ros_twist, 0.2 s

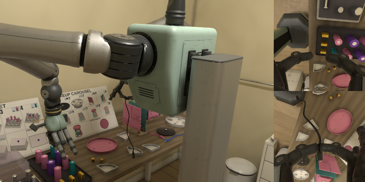R 397 -171 1114, 8 0 -100, 90 42 7, 1, tips 0 -11 129, 23 78 145, 0 8 131, -23 78 145. L 402 229 990, -6 -3 -100, 99 -10 -6, 22, tips 0 21 129, 23 -101 130, 0 -19 131, -23 -101 130. Base. Camera -386 724 1492, 60 -75 -27, -77 -64 6

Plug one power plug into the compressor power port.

right_twist: {linear: {x: 0.000, y: 0.000, z: 0.000}, angular: {x: 0.00, y: 0.00, z: 0.00}}
right_gripper: {position: 0.000}
right_thumb: {thumb_x: 0.000, thumb_y: 0.000, thumb_z: 0.000}
right_index: {index_x: 0.000, index_y: 0.000, index_z: 0.000}
right_middle: {middle_x: 0.000, middle_y: 0.000, middle_z: 0.000}
right_ring: {ring_x: 0.000, ring_y: 0.000, ring_z: 0.000}
left_twist: {linear: {x: 0.000, y: 0.000, z: 0.000}, angular: {x: 0.00, y: 0.00, z: 0.00}}
left_gripper: {position: 0.022}
left_thumb: {thumb_x: 0.000, thumb_y: 0.000, thumb_z: 0.000}
left_index: {index_x: 0.000, index_y: 0.000, index_z: 0.000}
left_middle: {middle_x: 0.000, middle_y: 0.000, middle_z: 0.000}
left_ring: {ring_x: 0.000, ring_y: 0.000, ring_z: 0.000}
cmd_vel: {linear: {x: 0.000, y: 0.000}, angular: {z: 0.00}}
